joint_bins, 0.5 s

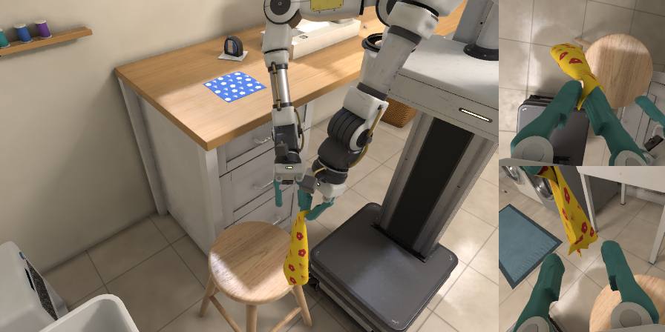R joints 59 92 30 106 84 35 -13, 432 -131 753, 60 71 -37, 76 -64 0, 37. L joints -50 55 -19 102 33 6 3, 469 -45 816, 37 -4 -93, -9 -100 0, 2. Torso joints 681. Camera 846 219 1332, -48 -58 -66, -77 64 -1

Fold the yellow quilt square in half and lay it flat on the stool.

128 128 128 128 128 128 128 132 126 129 126 127 129 130 130 0 128
